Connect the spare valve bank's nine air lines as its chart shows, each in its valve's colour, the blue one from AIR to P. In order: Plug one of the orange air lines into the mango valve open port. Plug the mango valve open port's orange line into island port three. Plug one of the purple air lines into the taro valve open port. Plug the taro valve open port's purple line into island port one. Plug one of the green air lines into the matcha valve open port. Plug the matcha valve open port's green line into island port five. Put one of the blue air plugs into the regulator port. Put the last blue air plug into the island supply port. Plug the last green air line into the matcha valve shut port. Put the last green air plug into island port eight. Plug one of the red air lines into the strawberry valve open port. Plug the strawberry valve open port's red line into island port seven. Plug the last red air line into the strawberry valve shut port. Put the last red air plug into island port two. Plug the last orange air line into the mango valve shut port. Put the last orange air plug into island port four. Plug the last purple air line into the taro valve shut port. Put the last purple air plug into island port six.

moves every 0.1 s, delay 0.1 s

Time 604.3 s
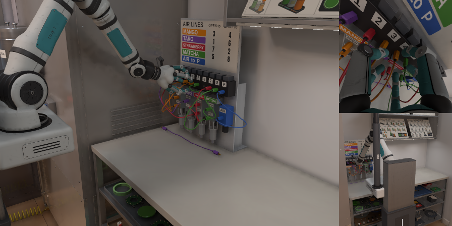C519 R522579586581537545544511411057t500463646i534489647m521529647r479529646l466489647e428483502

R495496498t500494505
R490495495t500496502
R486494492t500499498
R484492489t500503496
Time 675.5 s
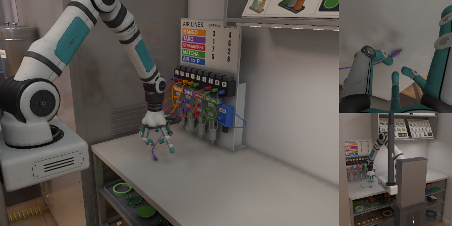C519 R490632537500600500405500470027t500478632i613464629m512518632r487517632l387463629e452491485

hold
R498514500
R497530500
R497536500500501500500
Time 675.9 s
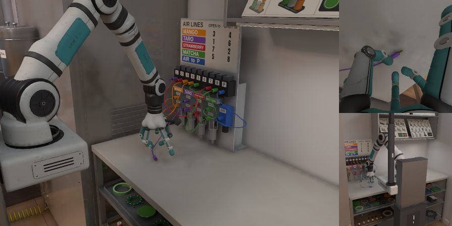C519 R489637538500600500405500470027t500478632i613464629m512518632r487517632l387463629e452492486

R497533501
R498523500
R499512499
R500504498
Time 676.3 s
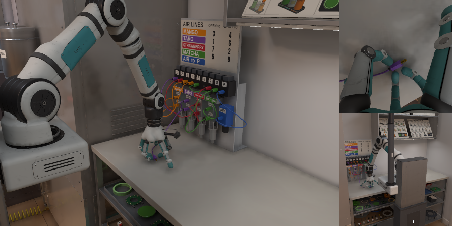C519 R489649538500600499404500471027t500478632i613464629m512518632r487517632l387463629e456501493

hold
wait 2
Rt500503500m499498500r502498500
Rt500505500m498496500r503496500
hold
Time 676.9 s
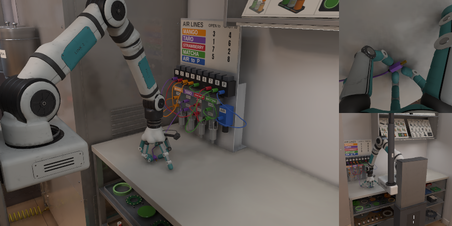C519 R489650538500600500404500471025t500480632i613464629m512517632r488516632l387463629e457502493

Rt500505500m497496500r503496500
Rt500505500m497496500r503496500
Rt500502500r503496500
Rt500504497i499500501m497497497r503496497l501501501
